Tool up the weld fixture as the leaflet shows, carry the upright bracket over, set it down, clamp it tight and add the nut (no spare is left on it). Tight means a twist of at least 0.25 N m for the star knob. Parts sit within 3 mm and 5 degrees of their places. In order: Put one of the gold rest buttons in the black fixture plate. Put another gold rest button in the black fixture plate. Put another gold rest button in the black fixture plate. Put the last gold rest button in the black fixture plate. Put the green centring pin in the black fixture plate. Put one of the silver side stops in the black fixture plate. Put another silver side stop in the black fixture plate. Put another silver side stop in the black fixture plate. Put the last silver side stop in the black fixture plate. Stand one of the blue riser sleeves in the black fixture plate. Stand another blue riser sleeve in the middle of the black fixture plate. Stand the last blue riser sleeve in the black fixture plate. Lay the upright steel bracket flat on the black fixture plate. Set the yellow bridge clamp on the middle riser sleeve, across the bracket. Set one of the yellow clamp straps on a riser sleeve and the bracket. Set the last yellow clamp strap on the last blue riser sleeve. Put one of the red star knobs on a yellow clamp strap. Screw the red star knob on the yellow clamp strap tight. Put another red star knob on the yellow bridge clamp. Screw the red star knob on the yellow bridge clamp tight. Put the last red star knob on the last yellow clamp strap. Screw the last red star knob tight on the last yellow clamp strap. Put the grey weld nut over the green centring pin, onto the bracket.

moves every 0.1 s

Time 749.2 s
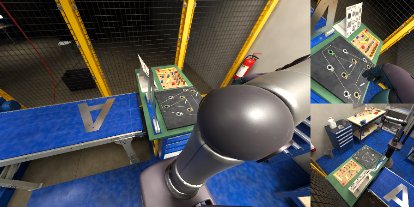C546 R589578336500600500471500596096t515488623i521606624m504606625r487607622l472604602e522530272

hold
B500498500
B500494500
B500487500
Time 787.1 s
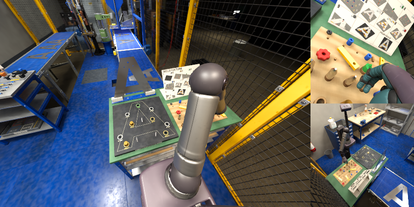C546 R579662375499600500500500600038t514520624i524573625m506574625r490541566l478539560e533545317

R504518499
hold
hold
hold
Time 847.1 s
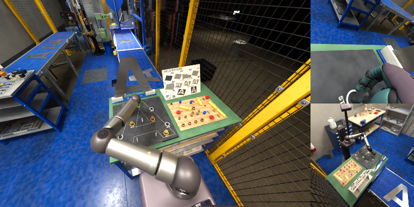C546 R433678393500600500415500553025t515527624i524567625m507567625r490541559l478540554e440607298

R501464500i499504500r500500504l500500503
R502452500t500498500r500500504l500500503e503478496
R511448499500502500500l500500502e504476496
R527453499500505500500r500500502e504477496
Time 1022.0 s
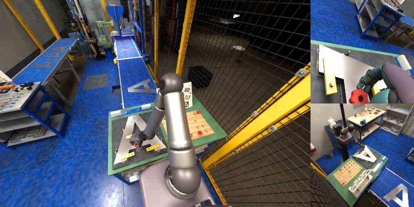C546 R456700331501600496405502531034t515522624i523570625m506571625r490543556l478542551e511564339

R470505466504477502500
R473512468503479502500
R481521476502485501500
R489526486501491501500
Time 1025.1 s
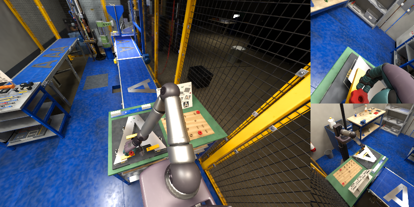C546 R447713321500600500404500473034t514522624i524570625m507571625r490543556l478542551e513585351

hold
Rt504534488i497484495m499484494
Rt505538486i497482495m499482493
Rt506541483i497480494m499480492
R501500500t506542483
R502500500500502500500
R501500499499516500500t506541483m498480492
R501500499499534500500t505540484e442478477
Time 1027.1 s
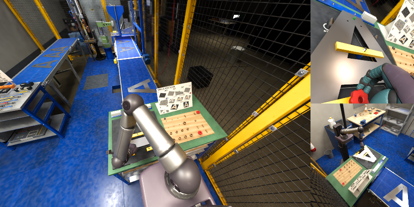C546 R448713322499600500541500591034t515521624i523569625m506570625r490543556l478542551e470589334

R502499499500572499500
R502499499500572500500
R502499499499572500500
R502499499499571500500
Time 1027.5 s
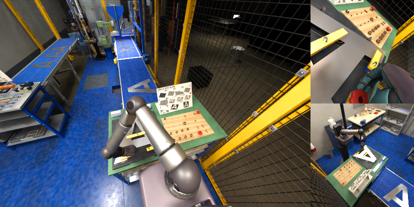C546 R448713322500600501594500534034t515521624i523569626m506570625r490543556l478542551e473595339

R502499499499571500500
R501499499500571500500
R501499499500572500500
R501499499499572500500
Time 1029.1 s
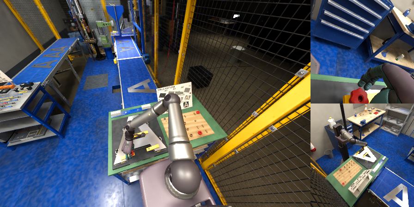C546 R448713321500600500479500402050t515514624i523579626m506580625r490541559l478540554e519607357

R501499499500488500500r500500502l501498503
R501499499500466500500t500501500r500500502
R501499499500445500500t500501500r500500502l500500502
R500499499500433500500r500500502
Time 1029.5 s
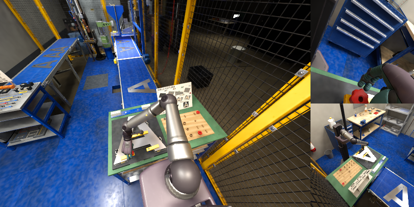C546 R448713321499600500508500400048t515515624i523578626m506578625r490541562l479538558e512609357

R500499499500428499500r500500502l500500501
R501499500501426499500r500500502l500500501
R501499500501426499500r500500502l500500501
R501499500501426499500
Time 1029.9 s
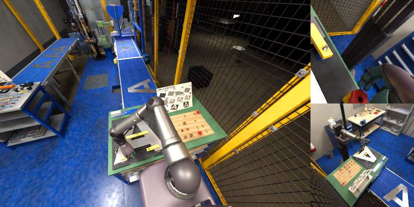C546 R448713321499600500578501437048t515516624i523578626m506578625r490541565l479539559e493609352

R501499500501426499500
R501499499501426499500
R501499499501426499500
R501498500501426499500
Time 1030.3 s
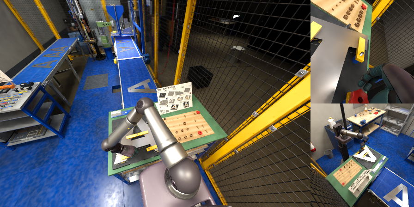C546 R448713322499600500599501515048t515516624i523578626m506578625r490541565l478539559e480605346

R501499500500425499500e482479484
R500498499500425499500
R501499499500426500500
R501499498501426500500
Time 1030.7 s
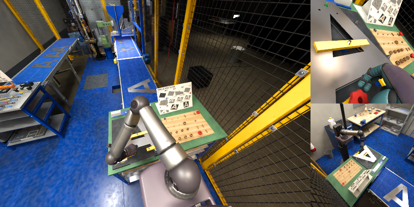C546 R448713322500600500563500578048t515516624i523578626m506578625r490541565l478539559e475597341

R502499498501426500500e505474495
R502499497501426500500
R502499497500427500500
R502499498500427500500e529476507
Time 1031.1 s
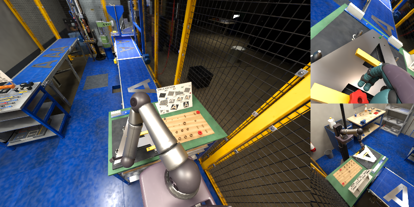C546 R447713322500600501475499597048t515516624i523578626m506578625r490541565l478539559e478589340

R502499497500426500500
R503499497500426500500e549480516
R504499497500426500500
R504499498500426500500
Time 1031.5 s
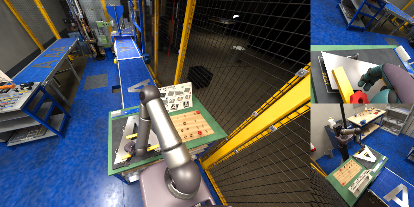C546 R446713321499600500411500547048t515515624i523578626m506578625r490541565l478539559e491582344

R506499499500428500500
R507500501500433500500
R508501505501437499500e603560532
R506501509502438499500e590575526
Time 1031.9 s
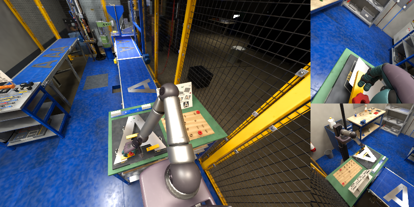C546 R447713319500600499402500479048t515515625i523578626m506578625r490541565l478539559e516588352

R503498508501437501500e560575517
R501497505499433501500e523567511
R500497502498430501500e489552507
R500497500498428500500
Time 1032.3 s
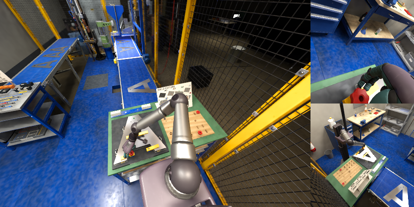C546 R447713321500600502450502414048t515516624i523578626m506578625r490541565l478539559e528609357

R500498499499427500500
R500497499499427499500
R501498499499426499500e433509494
R500498499500426498500
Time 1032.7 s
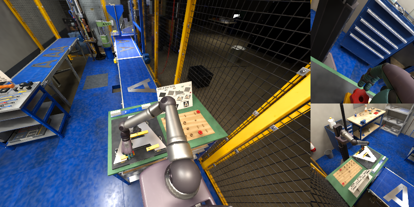C546 R448712321499600501530501405048t515516624i523578626m506578625r490541565l478539559e511614357

R500499499500428498500t500503500i501497500m500497500
R500500499500445498500t500506499i500496499e452499487
R500499500500468499500t500502500i500498500
R501499500
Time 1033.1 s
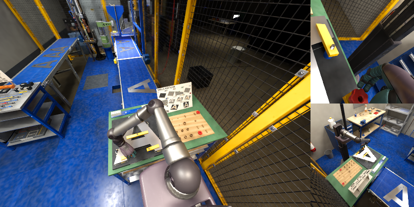C546 R448713322500600500582500443041t515519624i523575625m506575625r490541565l478539559e495615353

hold
hold
Rt500503500i500495500m500496500
Rt500510500i500494500m500495500
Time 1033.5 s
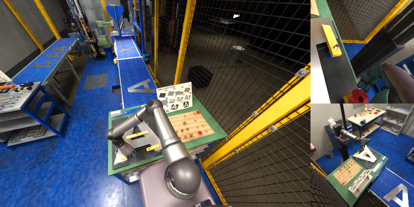C546 R448713321500600500584500446041t515519624i523574626m506574625r490541565l478539559e494615353

Rt500505500i500494500m500495500
Rt500504499i500496499m500498499
Rt502520495i499489497m500491497r500500499l500501499
Rt503535488i498482495m499484494r500500497l501500497
Rt504541483i497479493m499481492l501501497
Ri497479493r500500497
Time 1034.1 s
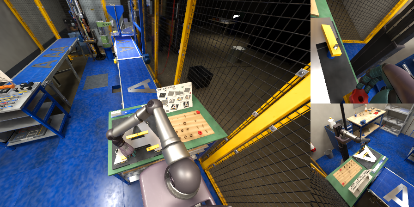C546 R448713321500600500584500446034t514522624i524571625m506571625r491541563l479539557e494615353

Rt505541483i497477493m499480492r499500497l501500498
Rl500500498
Rr500500497l500500498
Rt506540484l500500498
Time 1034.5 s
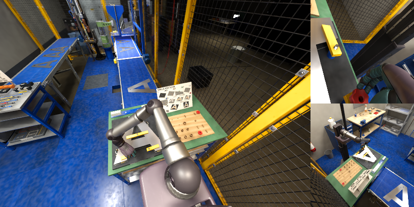C546 R448713321500600500584500446033t514522624i523571626m505570625r490541560l479540554e494615353

Rt505538485i498478493m501482493r500501497l500501498
R502499499500508500500t505537486i498479494m501483494l500501498
R502499499500530500500t504536487i498480494
R502499500500551500500t504535487r500501499l500501499e541507512
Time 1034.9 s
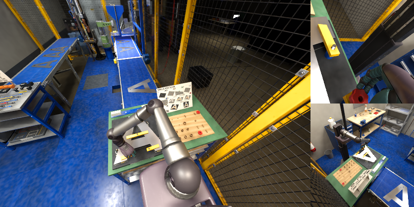C546 R448713321500600501578500438034t515522624i523570626m506570625r490541557l478541552e496615354

R502499500500566500500i498481494m499484494l500501499
R502499500500572500500t504534488r500501499
R501499499499574501500i498481495
R501499499499574501500t505534488
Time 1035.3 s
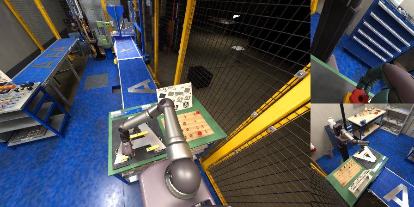C546 R448715321500600501514501401034t514522624i524570625m506571625r490542556l478542551e514617357

R501499500500574501500
R501499500500574501500
R501499500500572501500t505533489i498482495
R501500499499570501500
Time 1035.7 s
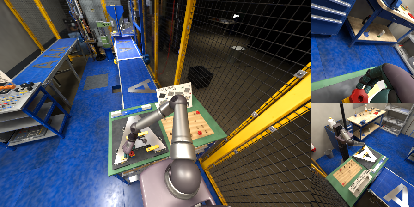C546 R447715321501600501437501422034t515522624i524571626m506571625r490542556l478542551e529608357

R501500498499567501500
R501499498499566501500t505532489m500485495e424429475
R500498499500568501500e410444469
R500498500501571501500
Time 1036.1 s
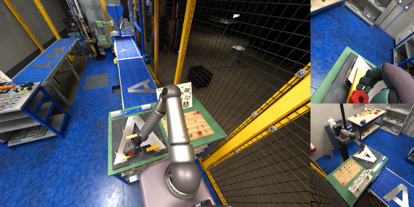C546 R447714320500600498401500486034t512520624i524569625m506569625r490542556l478542551e512586351

R502498501502573500500
R503499502503574499500t509535489i498486496
R503499501503574499500e439514481
R503499500502574498500
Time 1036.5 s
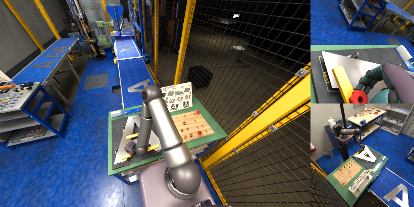C546 R447713322499600498423500564034t514520624i524569626m506569625r490542556l478542551e489584344

R503499499502574498500t507534489m500488495e458524488
R503499499501574498500
R502499498501574499500t505533490m499488496
R502499498501574499500t505535489
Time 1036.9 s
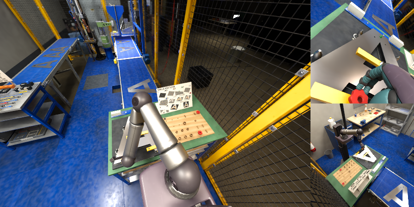C546 R448713322499600500495500600034t515520624i524569626m506569625r490542556l478542551e477592341

R502498498500574499500t505535488i498485495e492529504
R501498498500574499500
R501499499500574500500
R501499499500574500500t505536488i498483495m500486495
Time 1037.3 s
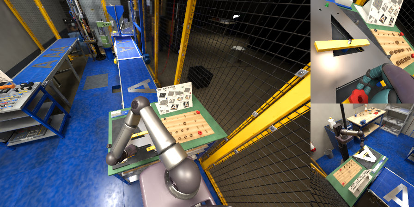C546 R448714322499600500570500571034t515521624i523570625m505569625r490542556l478542551e476601343

R501498499500575500500t505537487i498482494m500486494
R501498499499575500500
R501498499499575500500e532523520
R501498500499574500500
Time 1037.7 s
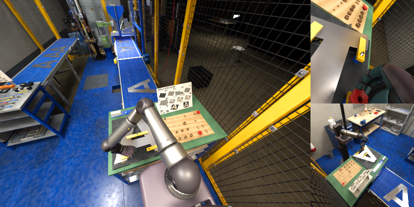C546 R448714321499600500600501496034t516521624i524570625m506569625r490542556l478542551e483608348

R501498500500574500500
R501498500500574500500t505538486i498481494m500485494
R501498500500575500500
R501498500499575500500
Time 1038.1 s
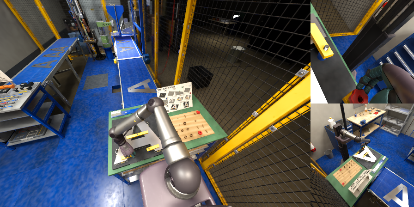C546 R448714321500600501565501424033t515521624i524570625m506569625r490542556l478542551e498612354

R501498500499575501500
R501498501499573501500t505533489i498484495m500487495
R502498501499556501500t502514497i499493498m500494498
R502498501499534500500t500499500i500501500m500501500
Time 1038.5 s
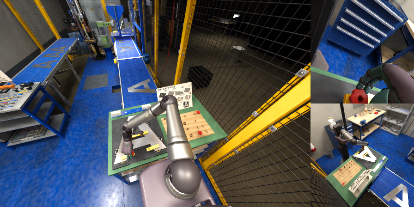C546 R448714321500600501499501400034t515521624i524570625m506570625r490542556l478542551e517611357

Rt501497500i500502500m500502500
R501498500t501495500i500504500m500503500
Rt501493500i499507500m500506500r500500503l500499503
Rt500496500m500507500r500499504
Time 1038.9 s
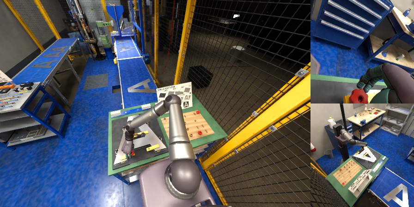C546 R448713321500600500478500402044t515516624i524575625m506575625r490542557l478541552e520610357

Rt500499500i500503500m500503500r500497504l501498506
R501499499500498501500r500499505
R501499499501481501500t500502500r500499505l500500503
R501500499501459500500r500500504l500500502
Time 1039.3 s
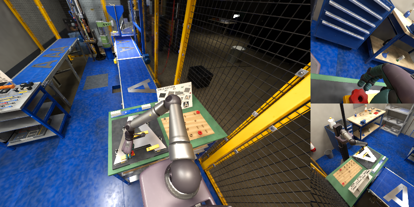C546 R448713321500600500480500402049t515515624i524578625m506578625r490540562l479539557e520610357

R500500499501440500500t500501500
R500500499500431499500
R500499499500427499500r500500501l501500501
R501499499500426499500
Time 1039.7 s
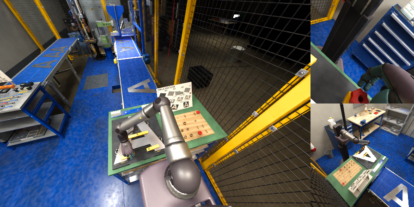C546 R448714321499600500551501414048t515516624i524578625m506578625r490540565l479539559e502612355

R501499500500426499500
R501499500501426499500
R501499500501426499500
R501498499501426499500
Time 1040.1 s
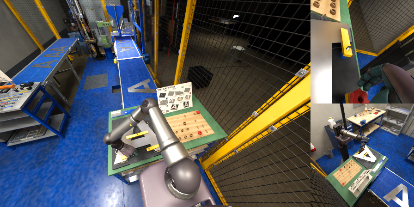C546 R448714322499600500598501480048t515516624i524578625m506578625r490540566l479539559e486609349

R501498499501426499500
R501499499501426499500
R501499499501426499500e482478485
R501499499501426499500
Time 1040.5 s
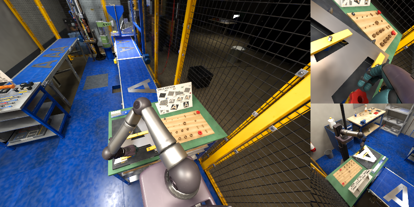C546 R448714322500600500581500559048t515516624i524578625m506578625r490540566l479539559e477602344

R501499499501426500500
R501499499500426500500e502473493
R501499498500426500500
R502498498500426500500
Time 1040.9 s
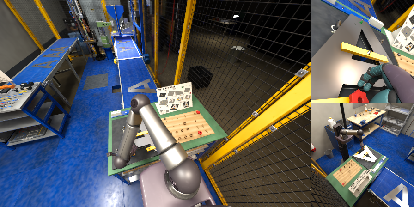C546 R448714322500600500520500598048t515516624i524578625m506578625r490540566l479539559e477594341

R502498497500426500500e523473503
R502499497500426500500
R502499497500426500500e542478512
R503499497500426500500
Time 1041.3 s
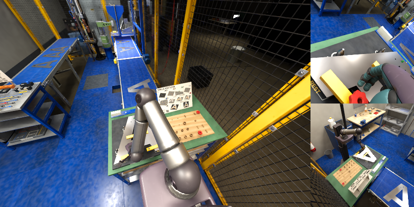C546 R447713322500600500441500581048t515516624i524578625m506578625r490540566l479539559e485585342

R504499497500426500500
R505499498500427500500
R506500499500429500500
R507501502500433500500
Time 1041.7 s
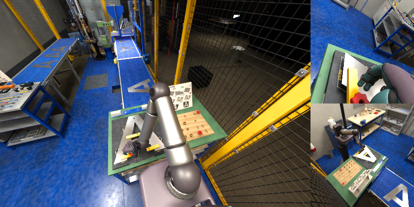C546 R446713320500600499400500501048t516515624i524578625m506578625r490540566l479539559e503582348

R507501506501435499500e600566530
R506500510502435500500t499501500e578574522
R503498508501433501500
R501497503499430501500
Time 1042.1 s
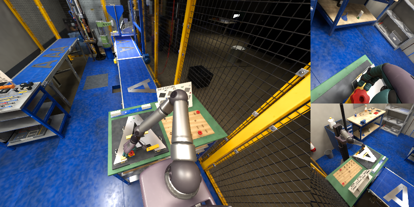C546 R447713321501600502426502432047t515516624i524578625m506578625r490540566l479539559e528602356

R500497501498428500500
R500498500498427500500
R500498500498427499500
R500498499499426499500
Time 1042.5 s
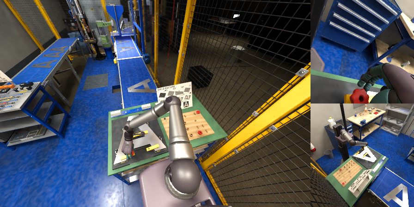C546 R448713321499600501499501400047t515516624i524578625m506578625r490540566l479539559e518613357

R500498499499426499500e431504490
R500498499500426498500e436502487
R500499499500435498500t500502500i500499500m500499500
R500499499500457498500t501510499i499495500m500495499r500500499l500500499
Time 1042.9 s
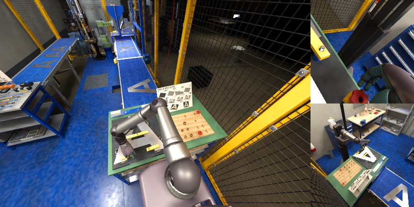C546 R448713321499600500572501431047t515517624i524578625m506578625r490540566l479539559e498614354

R501500500500478499500t500503500i499498500m500498500r499500500l500499500
R501500500t501511498i499494499m500494499r500500498l500500499
Rt500498500i501500500m500500501r500500501l500500501
Ri501501500m500501500r500500501
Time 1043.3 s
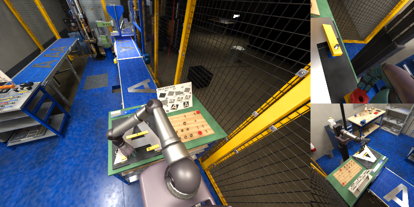C546 R448714322500600500584501446038t515521624i523574625m506574625r490540565l479539559e494614353

Rt500510499i500496500m500495499r500501500l501500500
Rt502527493i498487497m500487496r500500497l500500498
Rt504540485i498480495m499481493r500500497l500500497
Rt504540484i498481495m499482493r500500497
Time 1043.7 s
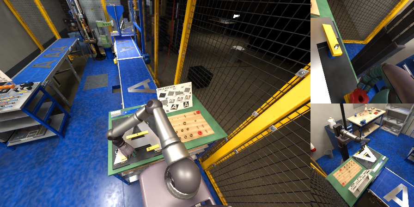C546 R448714322500600500584500446034t515523624i524572625m506572625r490540564l479539558e493614353

Rt504540483i498479494m499480492r500500497l501501498
Rm500481493r500500497l501501498
Rr500500497l501501498
Rr500500497l500500498
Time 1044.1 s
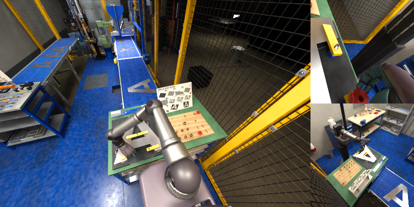C546 R448714322500600500584500446033t515523624i525571625m506571625r490540560l479540555e493614353

hold
Rr500501497l500500498
R502499499500502500500
R502499499500519500500
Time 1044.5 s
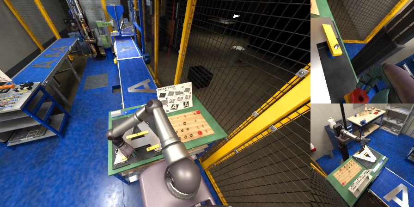C546 R448714322500600500583500445033t515523624i525571625m506571625r490541557l479540552e494614353

R502499499500541500500r499501499l500501499
R502499499500560500500e549505513
R502499499500570500500
R502499499499573501500t505539484r500502499l500501499
